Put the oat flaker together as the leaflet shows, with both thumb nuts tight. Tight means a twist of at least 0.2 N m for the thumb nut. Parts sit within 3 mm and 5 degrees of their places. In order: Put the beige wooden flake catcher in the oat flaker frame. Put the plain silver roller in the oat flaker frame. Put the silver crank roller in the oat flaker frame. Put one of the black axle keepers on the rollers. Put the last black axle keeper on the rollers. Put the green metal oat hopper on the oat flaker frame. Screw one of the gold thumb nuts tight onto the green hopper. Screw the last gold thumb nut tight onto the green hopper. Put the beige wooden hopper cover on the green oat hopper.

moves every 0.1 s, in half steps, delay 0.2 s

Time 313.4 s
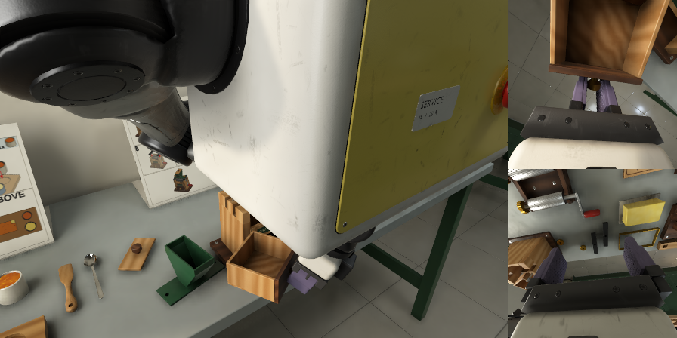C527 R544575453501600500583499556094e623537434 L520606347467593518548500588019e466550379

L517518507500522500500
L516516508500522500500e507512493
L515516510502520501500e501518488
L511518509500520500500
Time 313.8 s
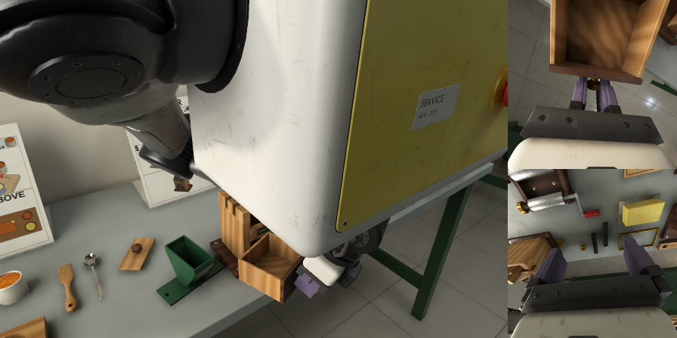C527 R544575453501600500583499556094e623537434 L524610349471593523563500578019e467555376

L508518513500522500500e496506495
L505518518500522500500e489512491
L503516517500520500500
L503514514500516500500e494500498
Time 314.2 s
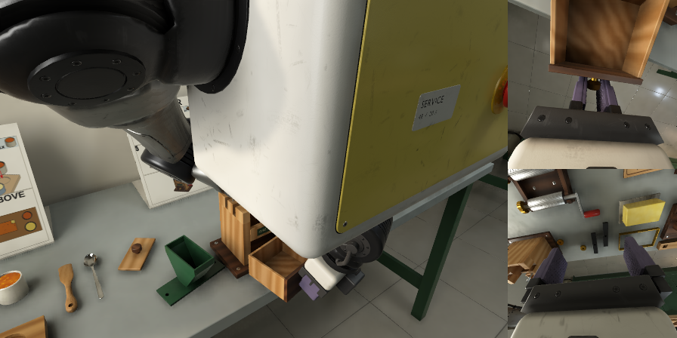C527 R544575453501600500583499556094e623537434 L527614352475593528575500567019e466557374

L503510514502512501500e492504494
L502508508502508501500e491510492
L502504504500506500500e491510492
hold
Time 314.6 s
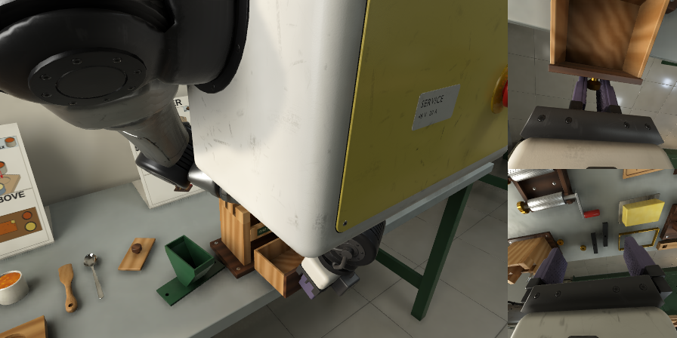C527 R544575453501600500583499556094e623537434 L527617355478593530581500558019e465557373

hold
hold
L499500502
L498500503
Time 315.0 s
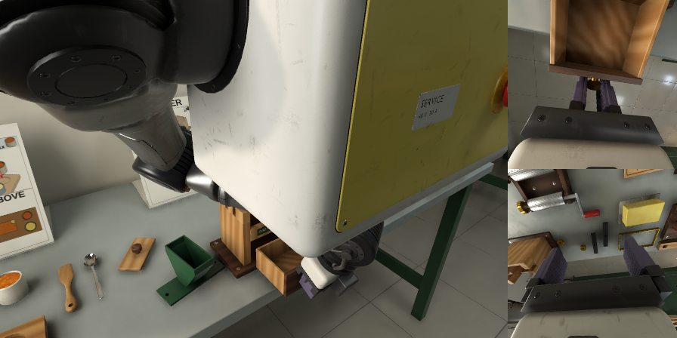C527 R544575453501600500583500556094e623537434 L528618355479593531583500556019e464559372

L497500505
L496500507
L493500510
L493500510
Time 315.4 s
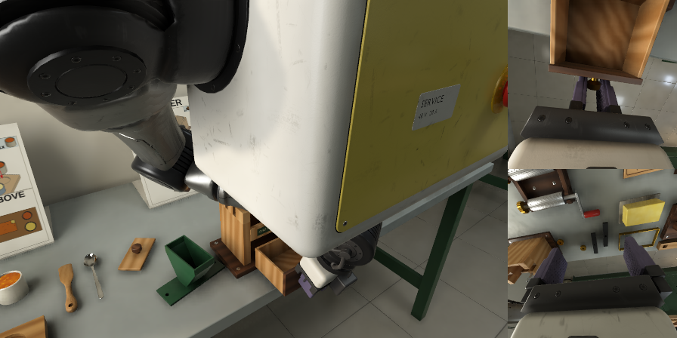C527 R544575453501600500583500556094e623537434 L527618356479593531583500556019e464558372

L493500510
L494500508
L494500508
L493500510
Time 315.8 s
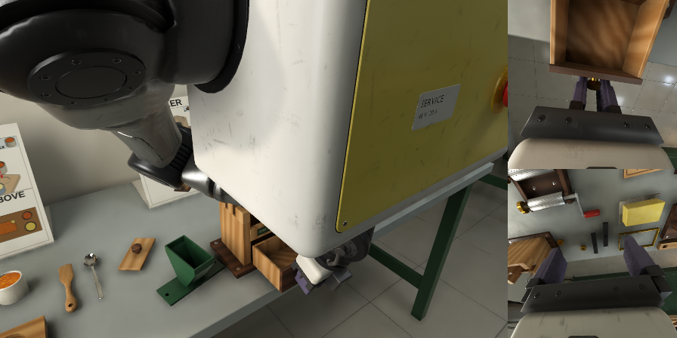C527 R544575453501600500583500556094e623537434 L526618358479593530583500556019e462557373

L493500510
L493500510
L493500510
L493500510
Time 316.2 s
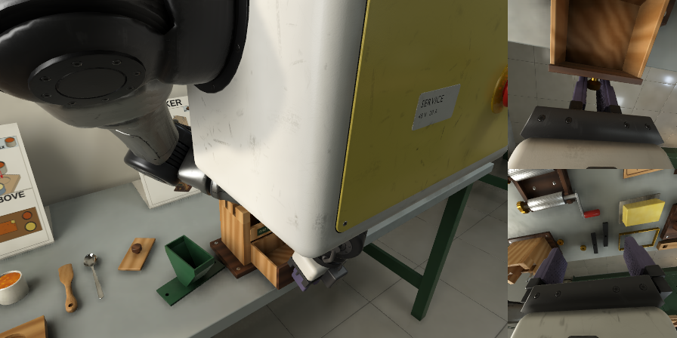C527 R544575453501600500583500556094e623537434 L524618360479593531583500556019e461556374

L493500510
L493500510
L493500510
L493500510
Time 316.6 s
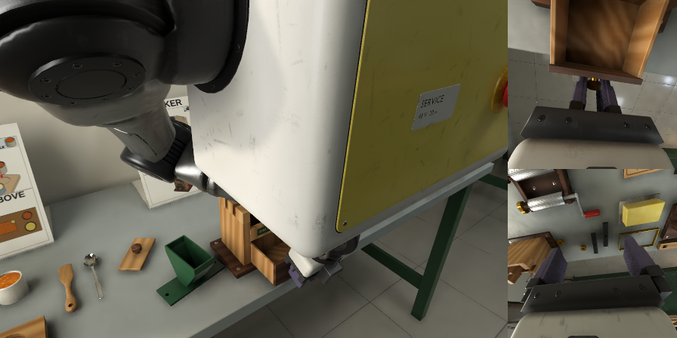C527 R544575453501600500583500556094e623537434 L523618362479593531583500556019e459555374

L493502510
L494502508
L494500508
L494500508
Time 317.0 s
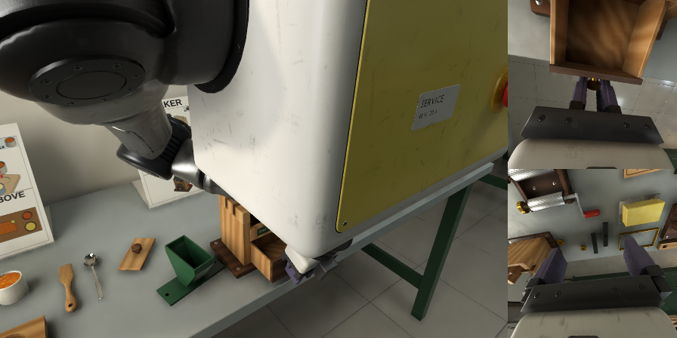C527 R544575453501600500583500556094e623537434 L521618364479593531583500556019e457553375

L493500510
L493500510
L493500510
L493500510
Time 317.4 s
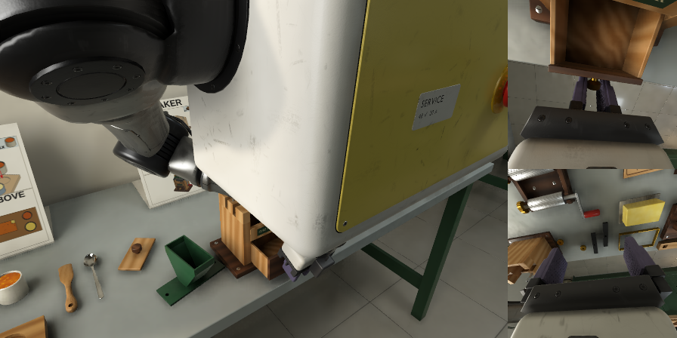C527 R544575453501600500583500556094e623537434 L520618366479593531583500556019e456553375

L492500509
L493500507
L494500508
L495500511
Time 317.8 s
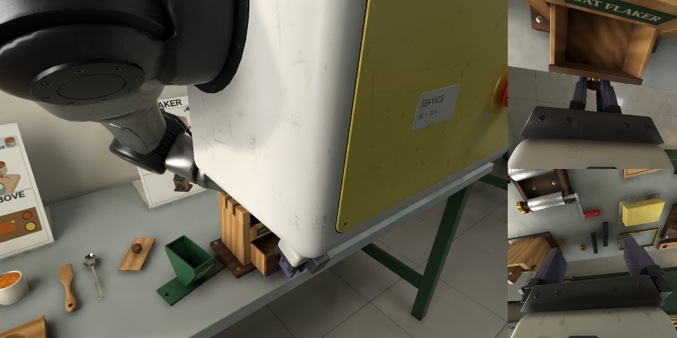C527 R544575453501600500583500556094e623537434 L519618368479593531583500556019e454551376

L493500510
L493500510
L494500508
L493500510
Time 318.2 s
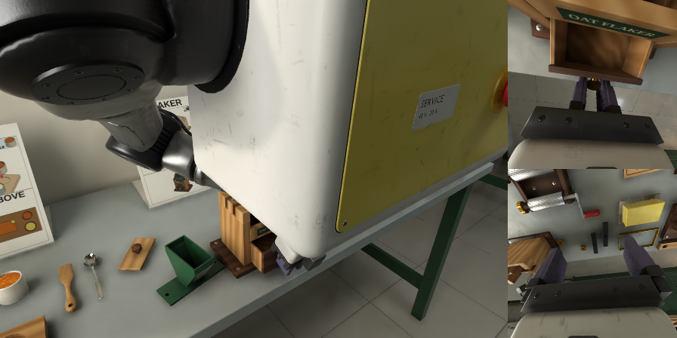C527 R544575453501600500583500556094e623537434 L517618371479593531583500556019e453550376

L493500510
L493500510
L494500508
L492500509
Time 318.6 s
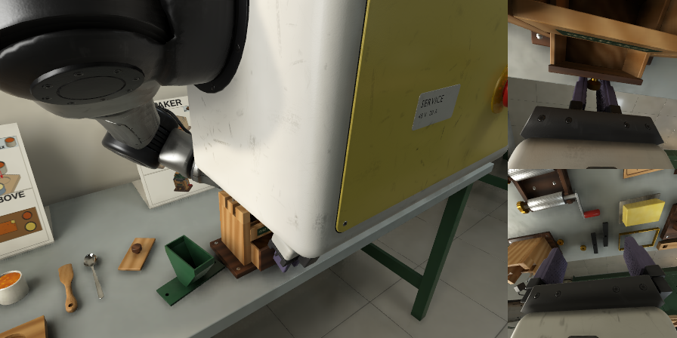C527 R544575453501600500583500556094e623537434 L516618372479593531583500556019e452549377

L492502509
L493502510
L493500510
L493500510
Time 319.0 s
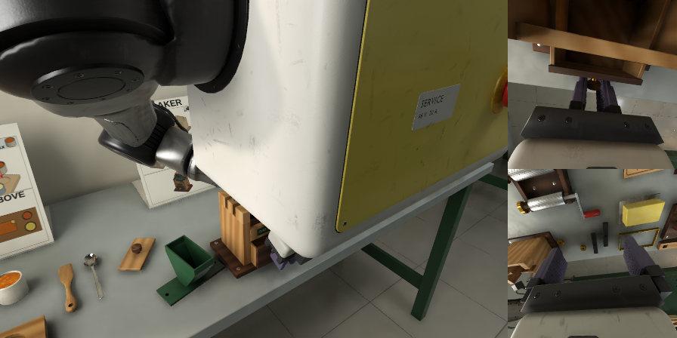C527 R544575453501600500583500556094e623537434 L515619374479593531583500556019e450548377

L492500509
L494500508
L494500508
L494500508
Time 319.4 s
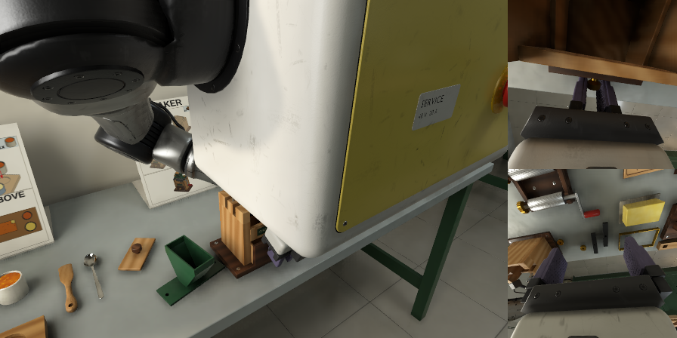C527 R544575453501600500583500556094e623537434 L513619376479593531583500556019e449547377

L494500508
L496500507
hold
hold
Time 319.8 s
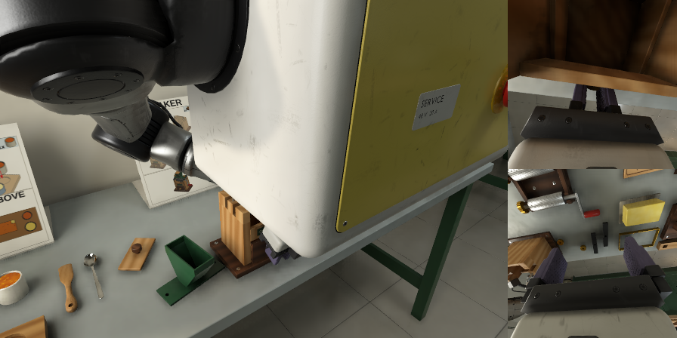C527 R544575453501600500583500556094e623537434 L512619378479593531583500556019e448546377

hold
L497500505
hold
L496500507
L494500508
hold
L493500510
hold
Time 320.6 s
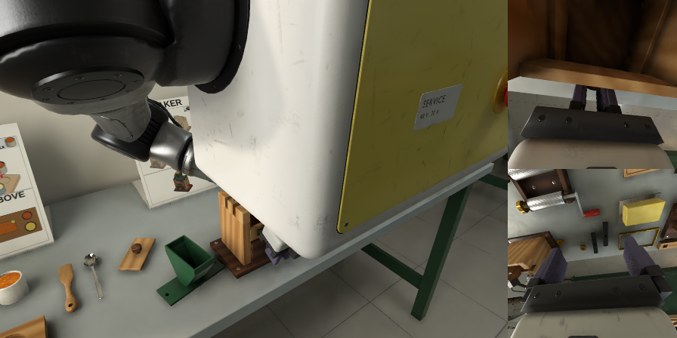C527 R545575453501600500583500556094e623537434 L512619378479593530583500556019e448546377

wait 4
L496500507
L497500505503500499526
hold
hold
L498500503
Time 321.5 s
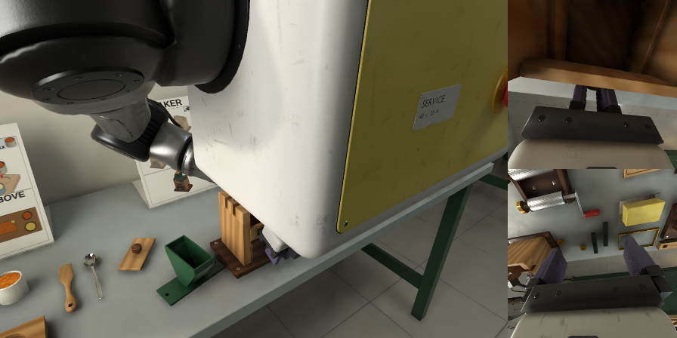C527 R544575453501600500583500556094e623537434 L512619378480593531583499556019e447546377

hold
hold
hold
hold
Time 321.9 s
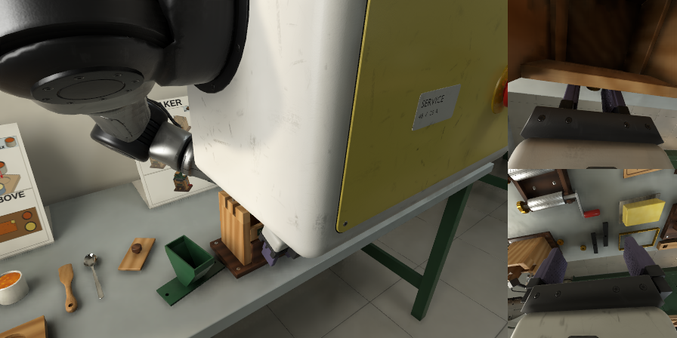C527 R544575453501600500583500556094e623537434 L512619378480593531583499556044e447546377

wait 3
L502498497
L506496487e503510495
L514492471
L517488456497500501505
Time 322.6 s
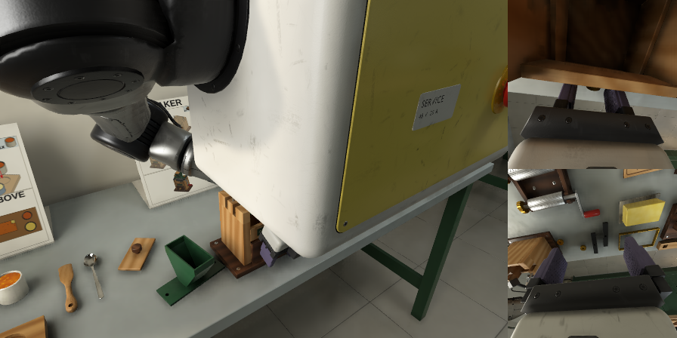C527 R544575453501600500583500556094e623537434 L512618378480593531583499556045e448547377

L507478442497498498500
L491468434495496497506
L466462439493496496500
L447460450492494494504
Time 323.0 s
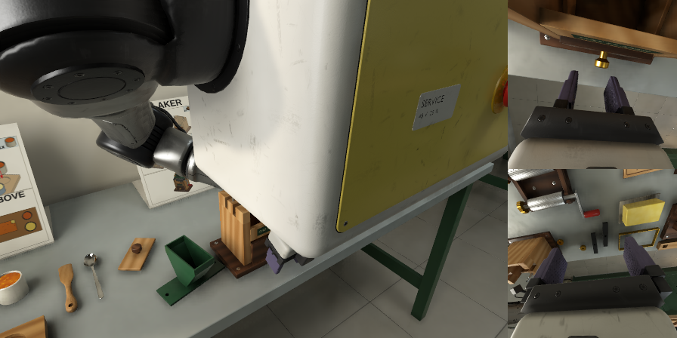C527 R545575453501600500583499556094e623537434 L514615367480593530582499557051e448549375

L435462461490492493500
L428464467490492493504
L422466477490494493500
L418472489490494493504
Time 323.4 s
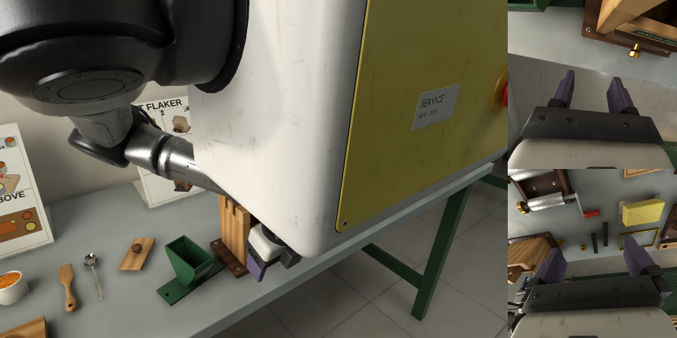C527 R544575453501600500583500556094e623537434 L503606357484596523579499561058e433544372

L416476500490492493500
L417480505490492493504
L418480508491492492500
L417480510491494492504e405444415
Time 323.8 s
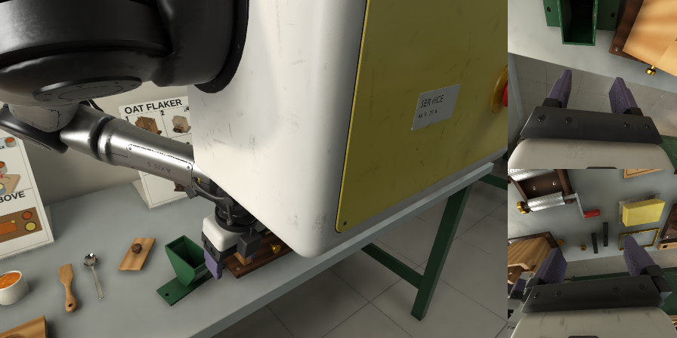C527 R544575453501600500583500556094e623537434 L485600355488598515576500565066e411531363

L416482504491494492500e407466388
L416486497491494492500e420468382
L415490487493494496500e433472376
L416494482497496498500e447480371
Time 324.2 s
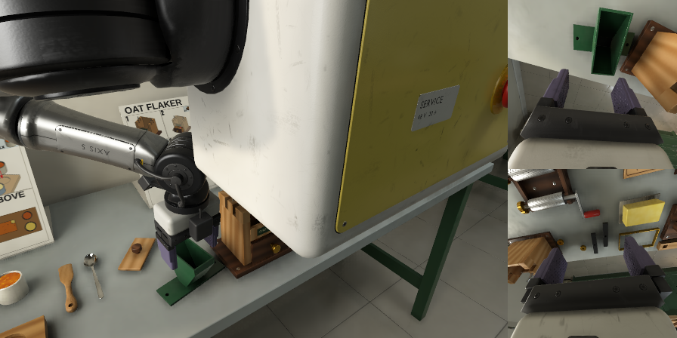C527 R544575453501600500583500556094e623537434 L467596356494600508573499569071e392521341

L417498473497498498500e457486366
L418500467497498498503e468484368
L418500467497498498500
L418502467497498498505e490478378
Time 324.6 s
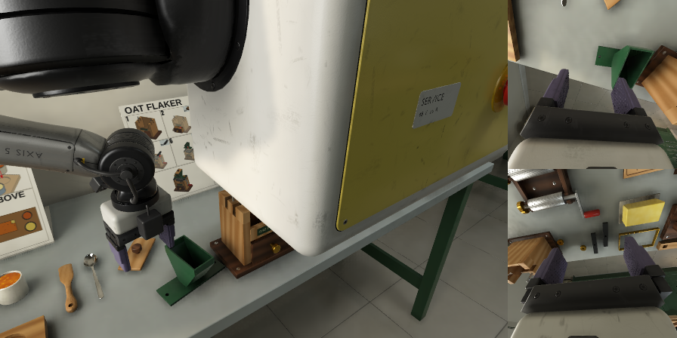C527 R544575453501600500583500556094e623537434 L448595351496600504571500570071e382517312

L417502466498498496500
L420500466495498497500
L430500472497498498500
L447500479
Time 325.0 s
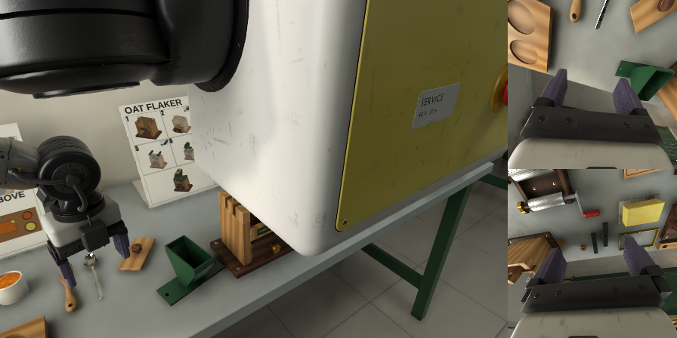C527 R544575453501600500583500556094e623537434 L431595344499600502570499572076e381511288

L465500484498500499500
L479500491
L489500498
hold
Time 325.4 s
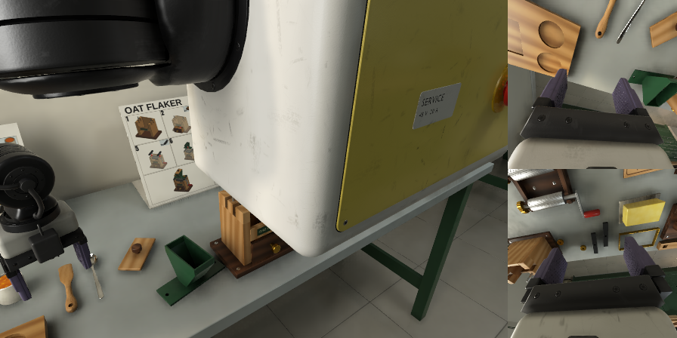C527 R544575453501600500583500556094e623537434 L421595340501600500570499572076e383509279

hold
hold
B500496500
B500484500
B500468500
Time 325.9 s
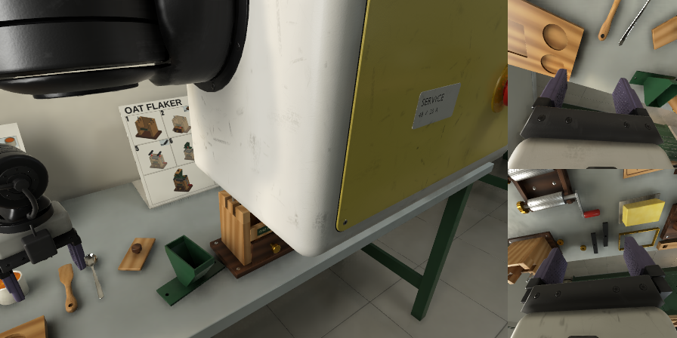C527 R544575453501600500583500556094e624537434 L419595339500600500570500572076e383509278

B500455500
B500449500
B500450500
B500459500
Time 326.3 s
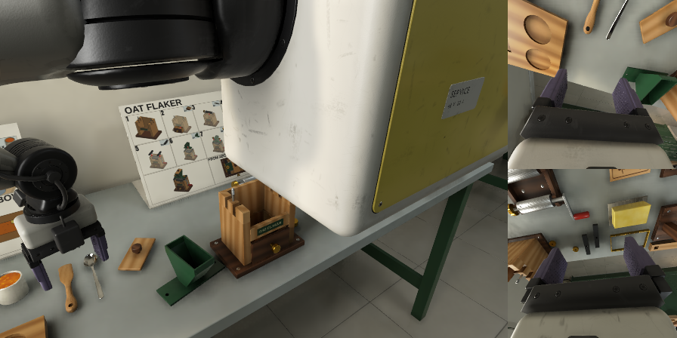C527 R554575460501600500583499556094e633537441 L429595346501600500570500572076e393509285

B500473500
hold
hold
B500500500
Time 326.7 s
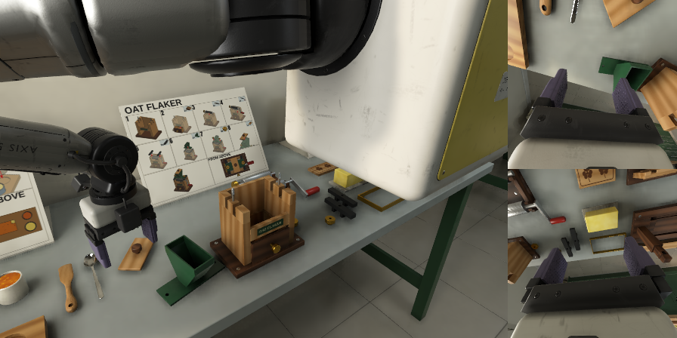C527 R570574470501600500583499556094e648537451 L445595357501600500570499572076e408509295

R496502499500502500500
R496502502500506500497
R479506498500512500500
R467510495500518500494
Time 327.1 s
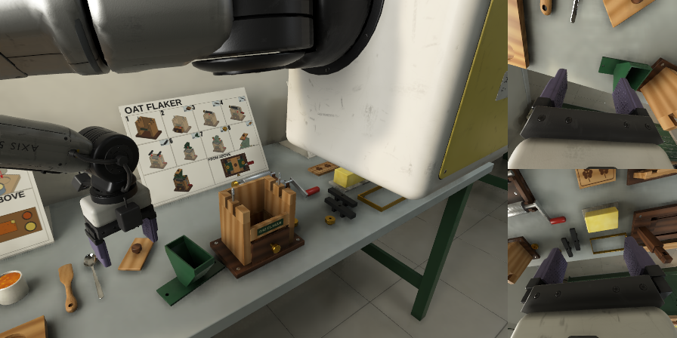C527 R569575470501600500583499555094e648538451 L445595357501600500570499572076e408509295

R460512495500526500500
R454514493500530500497
R448516492500532500500e452530511
R450516493500534500496e454518515
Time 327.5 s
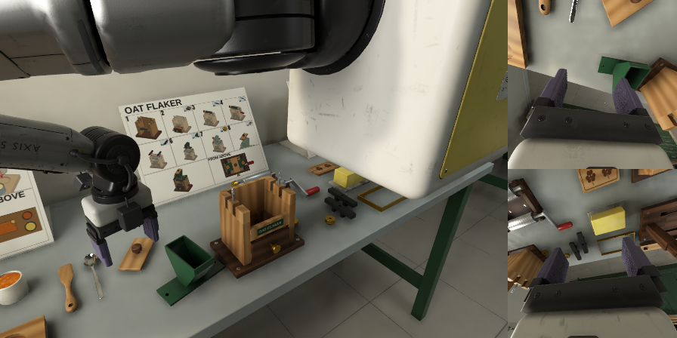C527 R562577469501600499591500541085e640545453 L445595356500600500570500572076e408509295

R451518494500534500500
R450518493500532500497e452518511
R448518492500532500500e454508515
R448516495502532501497e454506515
